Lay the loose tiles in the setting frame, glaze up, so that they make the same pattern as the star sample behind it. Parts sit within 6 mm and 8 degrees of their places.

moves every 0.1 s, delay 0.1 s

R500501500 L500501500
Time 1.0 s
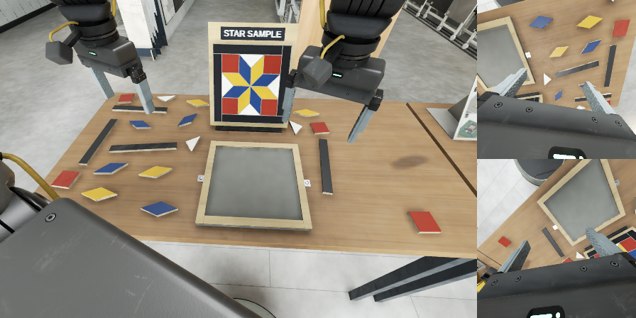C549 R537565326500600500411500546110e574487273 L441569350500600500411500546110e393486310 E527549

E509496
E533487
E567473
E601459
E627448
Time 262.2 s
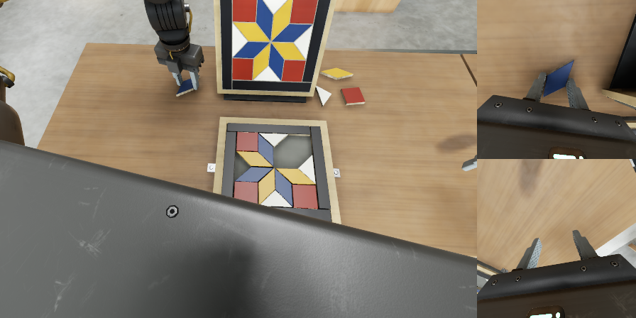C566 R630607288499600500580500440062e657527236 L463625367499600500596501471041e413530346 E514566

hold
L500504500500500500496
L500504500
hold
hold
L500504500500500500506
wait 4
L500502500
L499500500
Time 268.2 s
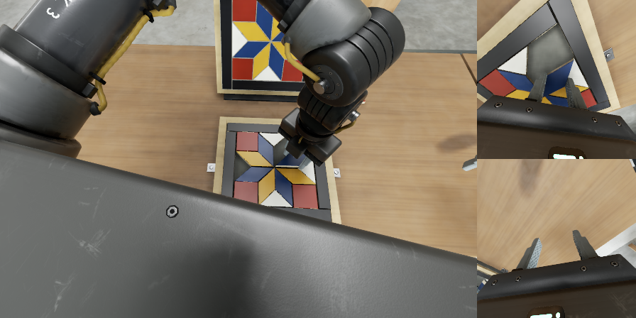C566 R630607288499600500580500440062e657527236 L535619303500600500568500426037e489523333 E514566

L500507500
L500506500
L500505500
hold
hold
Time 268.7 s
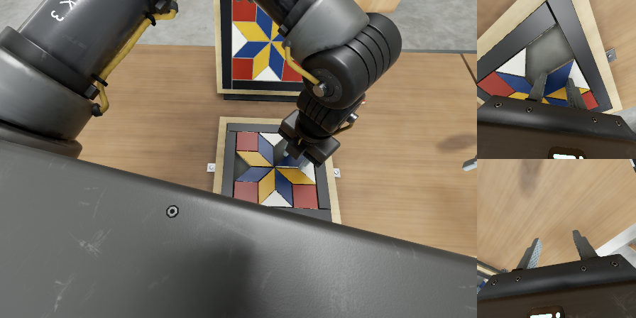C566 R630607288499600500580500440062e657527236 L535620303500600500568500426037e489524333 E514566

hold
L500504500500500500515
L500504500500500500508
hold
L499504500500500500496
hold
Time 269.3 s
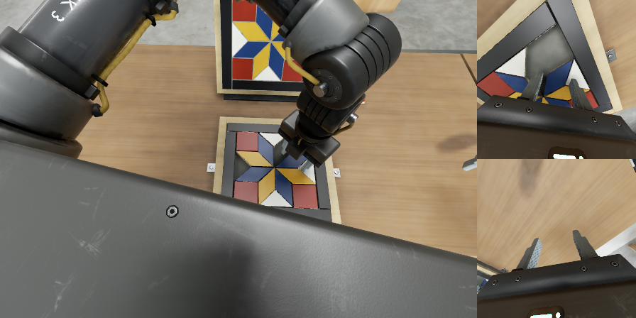C566 R630607288499600500580500440062e657527236 L535620303500600500568500426045e489524333 E514566

hold
hold
L500504500500500500497
hold
hold
hold
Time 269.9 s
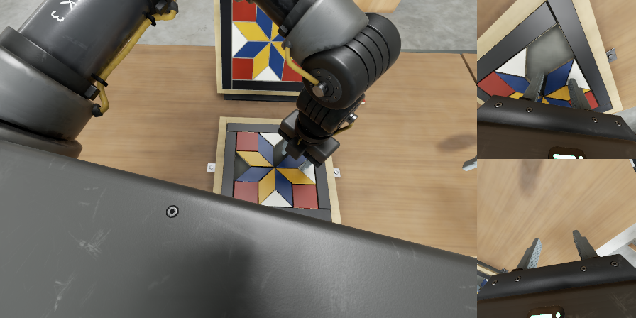C566 R630607288499600500580500440062e657527236 L535620303500600500568500426045e489524333 E514566

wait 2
L500502500
L500500500
L499494500
L499489500
L499484500
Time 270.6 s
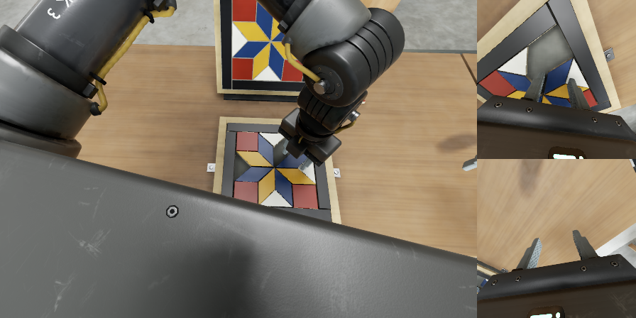C566 R630607288499600500580500440062e657527236 L535617303500600500568500426045e488521333 E514566

L498483500501499500505
R500505500 L496483501
R499507501 L493485502500498500500
R499509505500502500500 L487491504499496500500
R498511511500503500503 L481497505500495500507
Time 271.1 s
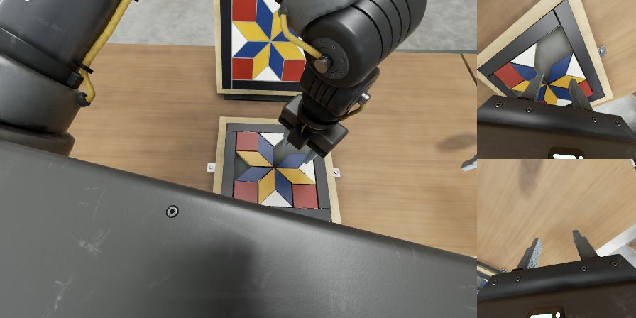C566 R630608289499600500579500439062e657527237 L532608304500600500570500428050e484515333 E514566

R497510518500505500500 L475502508500494500500
R496508524500506500496 L469503510500493500509
R494505532500507500500 L462504512500492500500
R492504538500507500500 L457504513500492500509
R491504544500507500497 L454504514500493500500e457497514
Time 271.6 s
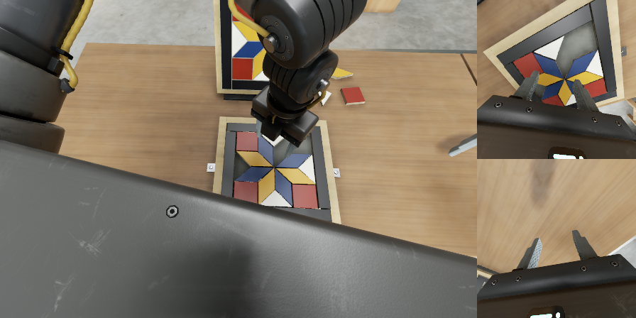C566 R627610301499600499573500432061e653525250 L516607309500600501578500437075e469514340 E514566

R490504547501507499496 L452504515499493500510
R488504549501507499500e479491545 L451504515500493500500
R486504549501507500500 L450505516500492501510
R485503549500508500500 L451504517500492501500
R484504547500508500497 L452504519500492501509
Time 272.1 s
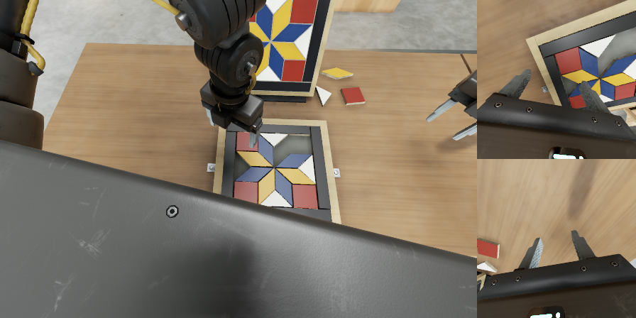C566 R622610325499600500564500423057e643522271 L493607317500600500585500447095e445514345 E514566

R482503547501507500507 L452504519500492500500e441501499
R480503547501507500500 L451504519500493500505
R477503546501507500500 L451504519500493500500
R475503545500508499500 L451503520500492501500
R473504543500507499500e461501537 L452504521500492501500e444499484
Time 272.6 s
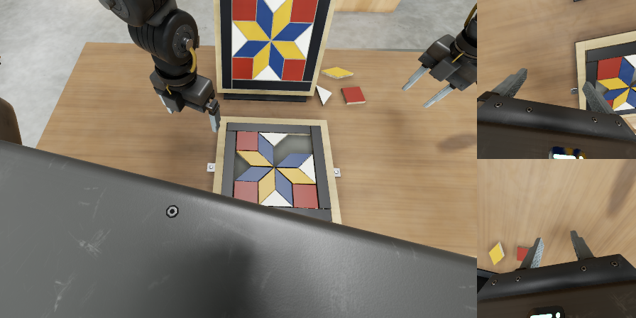C566 R612609347499600500554500416054e628522291 L469607326500600500591500459110e416516343 E514566

R472504542500507500500 L453504521500492500500e447494480
R470504539501507500500 L454504522500493500500
R467504537501508500500 L454504522500492500500
R464504534501508499500 L453504522500492501500
R462504533500507499500 L453504523501492501500
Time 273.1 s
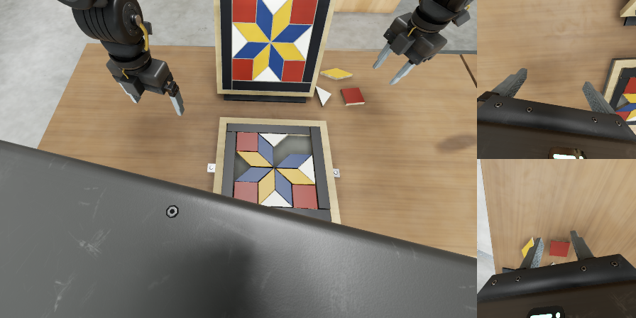C566 R597610366500600500542500409054e606526307 L447608337500600500596500471110e390518332 E514566

R463504528500507500500 L454503524501493500500e462509474
R464506523501507500500 L455504524500493500500
R470510517501507500500 L458504524500492500500
R474513514501507500500 L460504524500492501500
R482517509500506500500 L464504523501492501500
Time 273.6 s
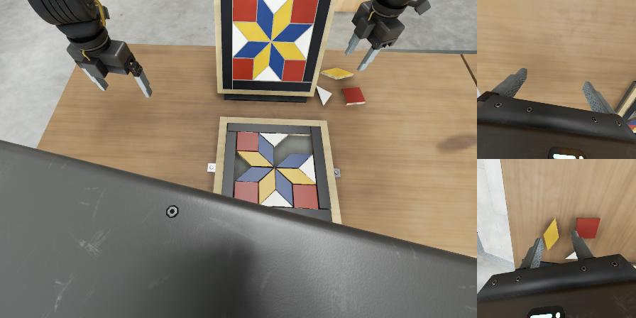C566 R581612377500600500531500405054e586532316 L426608348501600500599499483110e374523321 E514566

R487518506500504500500 L469504520501493501500
R492518503 L475503516501493500500
R496516501 L481503513500494500500
R499512500 L487503509500495501500
R500509500 L491503506500497501500
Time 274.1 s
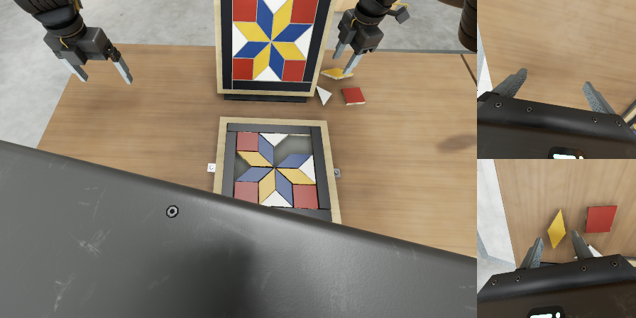C566 R576618378500600500528500404054e581537317 L414608356501600500600499494110e369526317 E514566

L495503503
L498504502
hold
L500504500
hold
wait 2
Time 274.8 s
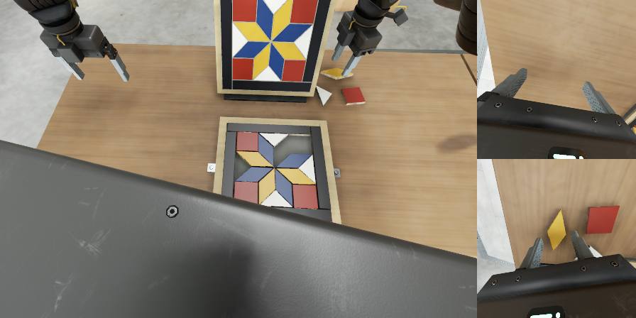C566 R576618379500600500528500404054e581537317 L412608357500600500600500495110e369526317 E514566

hold
R501504499
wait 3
R500505500
R501507500
R502511499
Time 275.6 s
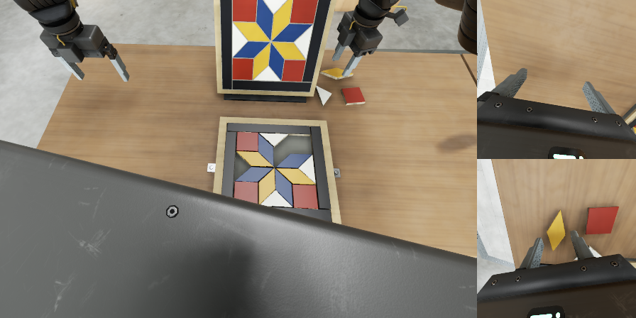C566 R577618378500600500528500404054e582537317 L412607357500600500600500495110e369526317 E514566

R502514499500501499500
R502516500
R501516500
R500513500
R500509500
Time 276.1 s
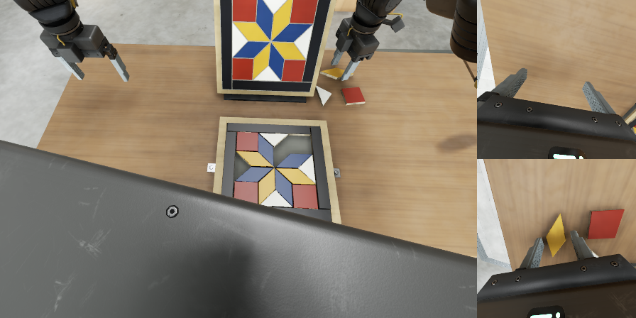C566 R577624378501600500527500404054e582541318 L412608357500600500600500495110e369526317 E514566

hold
hold
hold
R500504500500500500496
hold
R500504499500500500496
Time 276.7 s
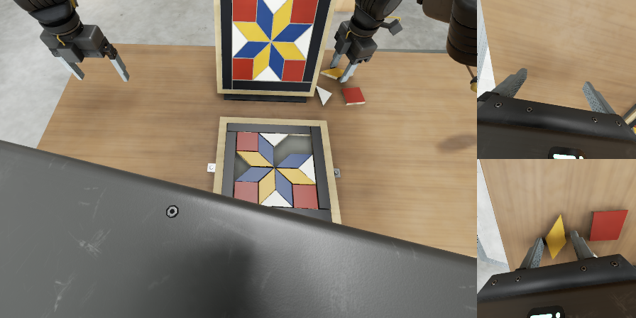C566 R577624378501600500527500404050e581541318 L412607357500600500600500495110e369526317 E514566

R500504499500500500496
hold
R501503500500500500496
R500504500
R500504500500500500496
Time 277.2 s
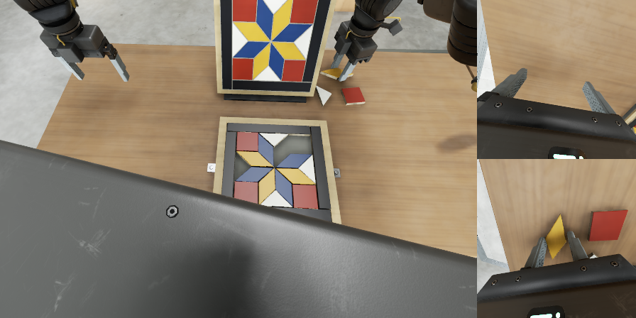C566 R577624378501600500527500404042e582541318 L412607357500600500600500495110e369526317 E514566

hold
R500504500500500500496
hold
R500504500500500500496
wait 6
R500503500
R500501500
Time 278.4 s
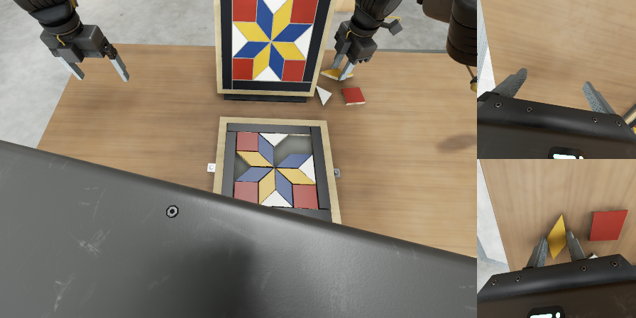C566 R577624378501600500527500404038e581541318 L412607357500600500600500495110e369526317 E514566

R500496499
R500490499
R500486499
R500485498500499500500
R501486495500496500500
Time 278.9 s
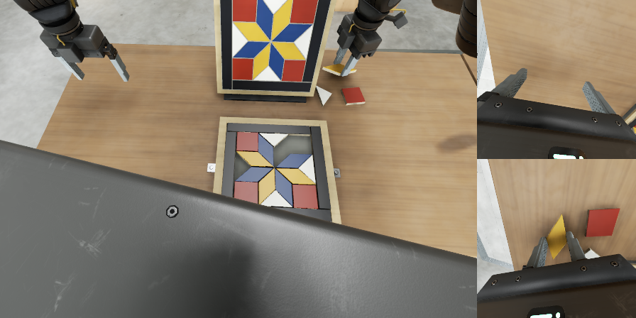C566 R577618378501600500528500404038e582537317 L412607357500600500600500495110e369526317 E514566

R502487491500494500500
R504492485500492501500
R504497479500489501500
R505501472500487500500
R504502467500486500500e538485483
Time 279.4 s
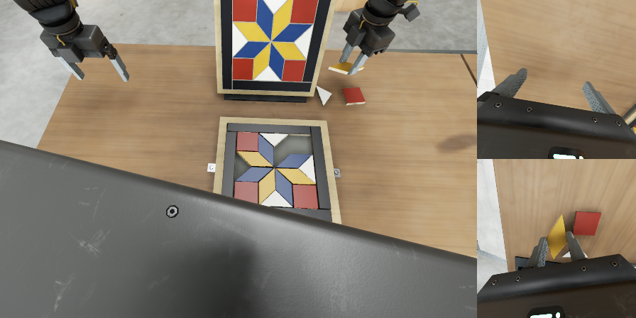C566 R579613370501600501542500409038e596529313 L412607357500600500600500495110e369526317 E514566

R503503462499486500500 Le501497499
R501503458499486500500
R497504456499486500500
R494504456500485501500
R489505456499485501500
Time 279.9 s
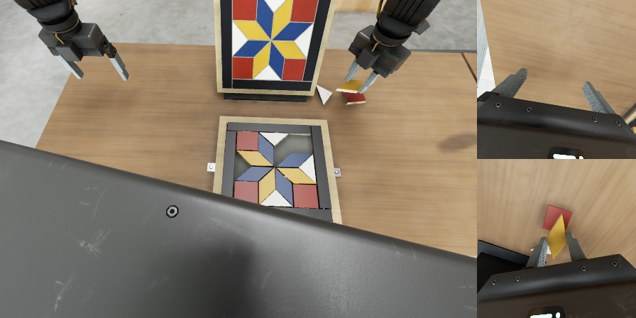C566 R578612350501600501562500422038e612524303 L412607357500600500600500495110e369525317 E514566

R485504458499486500500
R480504460499486500500e507493494
R477504463500486500500
R473504465499486500500
R470504467499486500500
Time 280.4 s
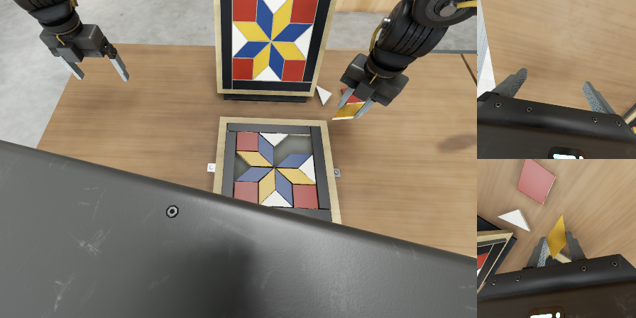C566 R569613331501600501579500439038e616522300 L412607357500600500600500495110e369525317 E514566

R467504470499485500500
R464504473500485500500
R463504476500486500500
R462504479499486500500
R461504481499486500500
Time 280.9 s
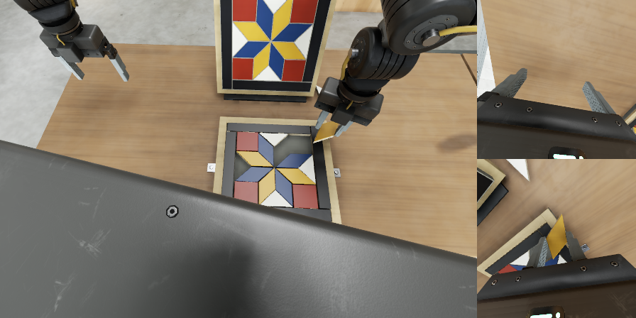C566 R552613319501600501592500460038e606521306 L412607357500600500600500495110e369525317 E514566

R460504483499486500500e464496514
R462504485500486501500
R465505488500486501500
R470507490500486500500
R475509493500487500500
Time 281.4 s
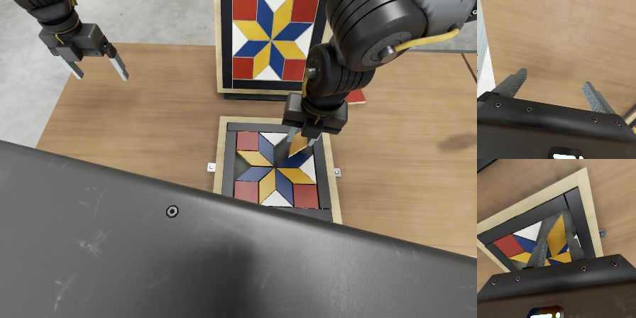C566 R534613312501600501598500483038e589520312 L412607357500600500600500495110e369525317 E514566

R481510495500490500500
R487511497500493501500
R493510499500495500500
R498509500
R500508500
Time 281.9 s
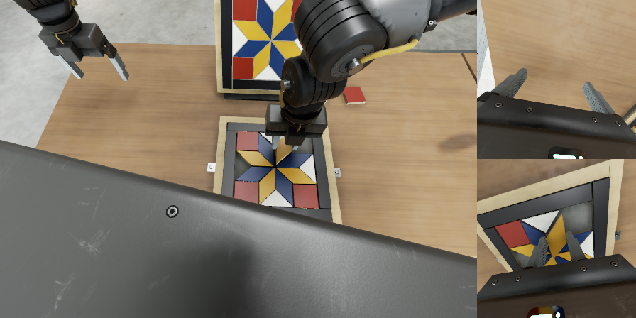C566 R528616311501600501600499495038e583522314 L412607357500600500600500495110e369525317 E514566

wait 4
R500504500
hold
R499506500500499500500
R499507500
R499509500500499501500
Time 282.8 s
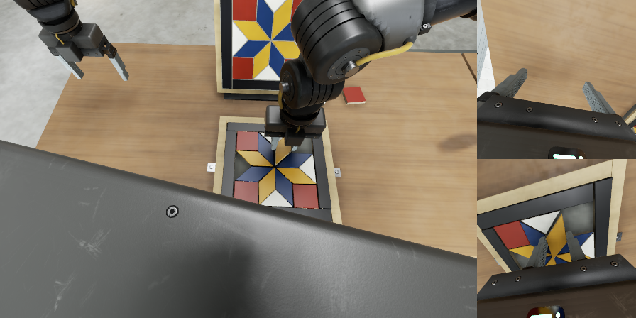C566 R528617311501600501600499495038e582523315 L412607357500600500600500495110e369525317 E514566

R500509501
R500509500
R500508500
hold
R500505500
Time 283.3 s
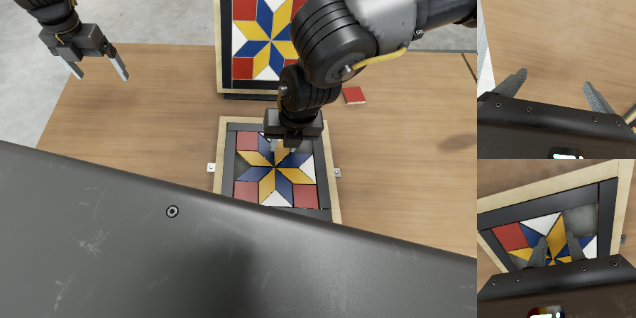C566 R528619311500600501600500496038e583525315 L412607357500600500600500495110e369525317 E514566

hold
hold
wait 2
R500504500500500500514
R500503500500500500508
hold
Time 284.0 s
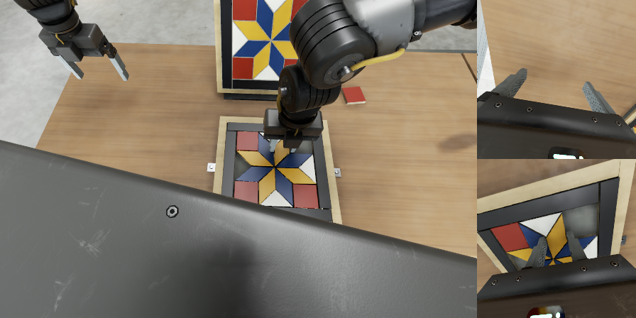C566 R528620311500600501600500496052e583526315 L412607357500600500600500495110e369525317 E514566

R500504499500500500496
hold
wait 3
R501503500
R501503500500500500503
hold
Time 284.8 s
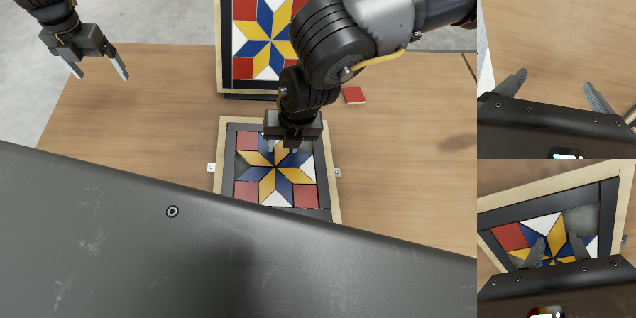C566 R528619311500600501600500496051e583525315 L412607357500600500600500495110e369525317 E514566

R500504500500500500495
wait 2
R500503500
R500500499
R500497499
R501494500
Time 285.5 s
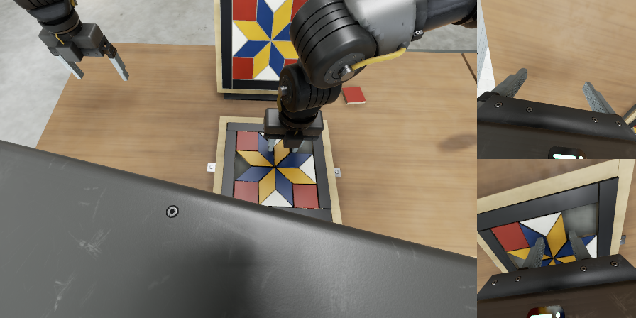C566 R528618311500600500600500496046e583524315 L412607357500600500600500495110e369525317 E514566

R502492500500499500500
R507492501500499500503
R515493502500499500500e514487494
R525495505500498500508
R536498508
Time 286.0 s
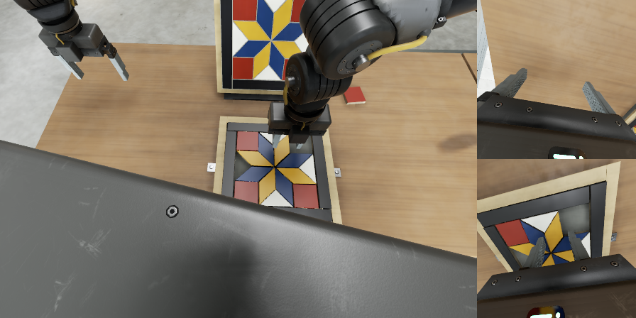C566 R532614311500600501600500497053e589520312 L412607357500600500600500495110e369525317 E514566

R543502510500498500506
R549503513500498500500
R551504515500497500506
R551504518
R549504522500498499500
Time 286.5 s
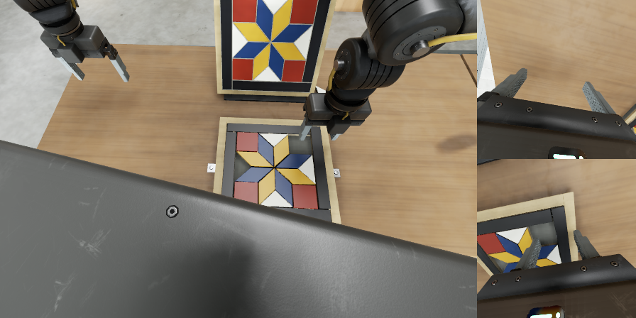C566 R556613318500600500600500502066e610521304 L412608357500600500600500495110e369525317 E514566

R546504526500497499500
R543504530e521500485
R540504534500498500500
R535504539500498500506
R530505543500497500500
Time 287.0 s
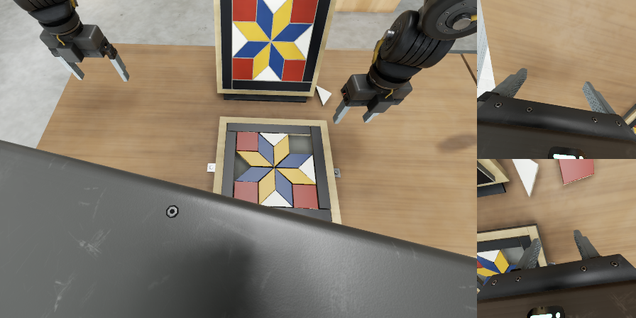C566 R574613331500600500600500505066e620521297 L412607357500600500600500495110e369525317 E514566

R523507546
R517508545500497499500
R510510540501497499497
R505512533
R501513523501499500500
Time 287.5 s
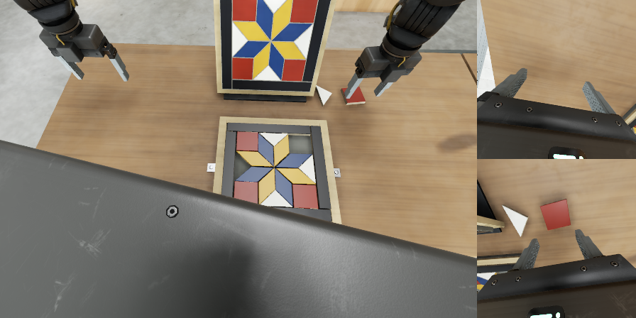C566 R584614352500600499600500510068e613525303 L412607357500600500600500495110e369525317 E514566

R500512512
R500510505
R500508502
hold
hold
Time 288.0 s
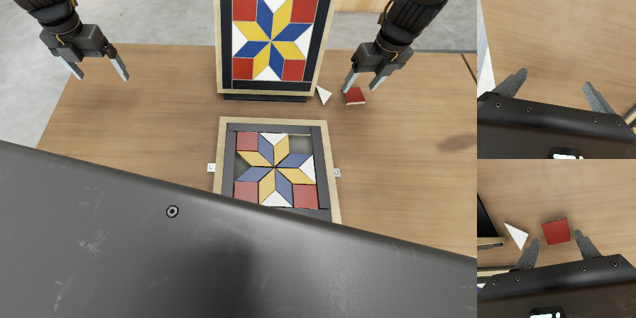C566 R584618357500600500599500510069e610527306 L412607357500600500600500495110e369525317 E514566

hold
hold
R500505499
R500507500
R500511500e498501501
R501515500
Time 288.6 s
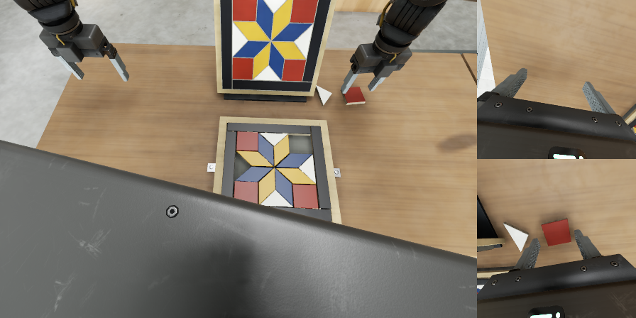C566 R584619357500600500599500510069e610527306 L412607357500600500600500495110e369525317 E514566

R501517500
R500517500
R500514500
R500510500
hold
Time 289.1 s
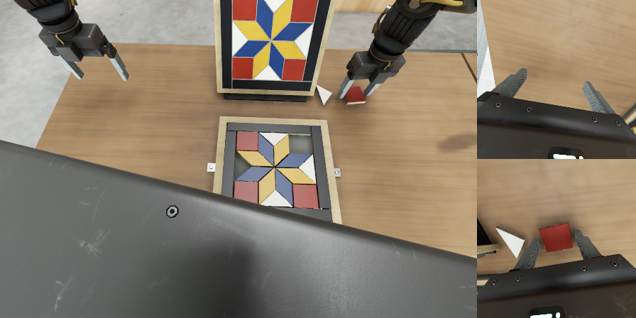C566 R584624357500600500599500510069e610530306 L412607357500600500600500495110e369525317 E514566

hold
R500504500500500500496
hold
R500504500500500500496
R500504500500500500496
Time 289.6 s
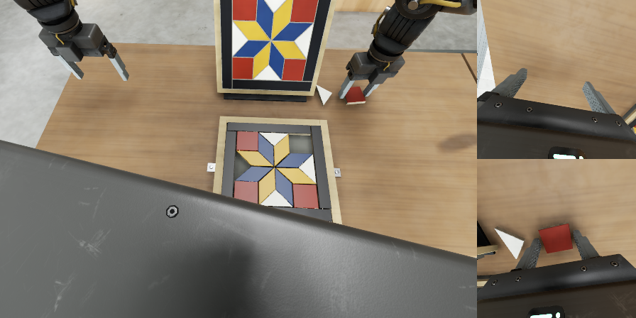C566 R584624357500600500599500510062e610530307 L412607357500600500600500495110e369525317 E514566

R500504500500500500496
R500504500500500500496
R500504499500500500496
R500504499500500500496
R500504500500500500496
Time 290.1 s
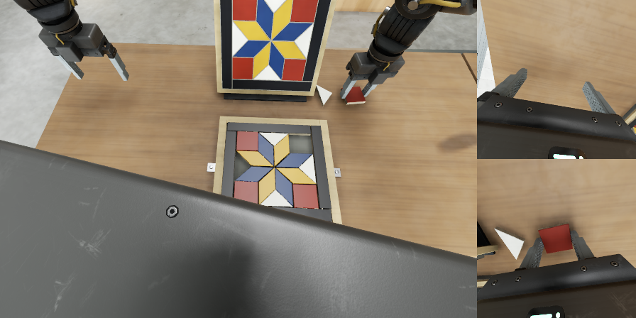C566 R584624357500600500599500510054e610530307 L412607357500600500600500495110e369525317 E514566

hold
R500504500500500500496
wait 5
R500502500
R500500500
R500496500
R500491499
R501487498
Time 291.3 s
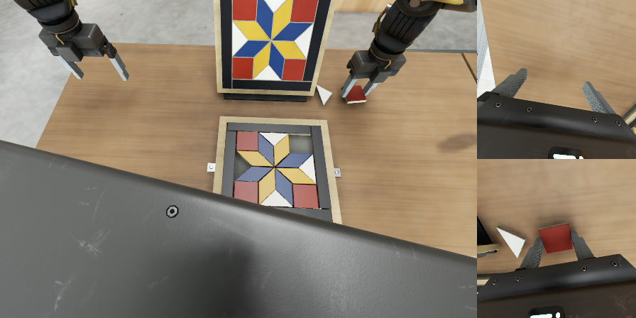C566 R584621357500600500599500510054e610529306 L412607357500600500600500495110e369525317 E514566

R501484497
R499486491
R498487484500501500500
R495492474500502500500
R493496467500503500500
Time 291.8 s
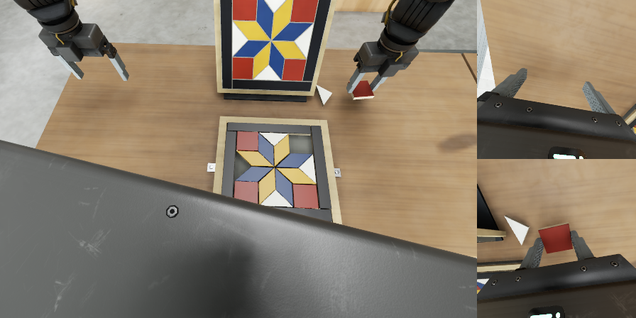C566 R584613351500600500600500509054e614523302 L412607357500600500600500495110e369525317 E514566

R489501462
R485503460499502500500
R479505461499502501500
R475505464500503501500e502496498
R471504467500503500500
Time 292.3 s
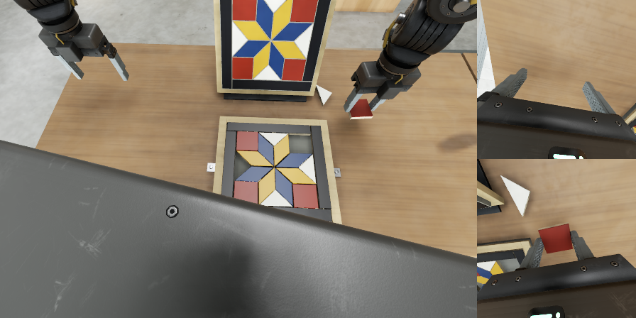C566 R575613333500600501600500505054e620522298 L412607357500600500600500495110e369525317 E514566

R468503470499503500500
R464503473499502500500
R463503476499502500500
R461504480500502500500
R460505483500503501500
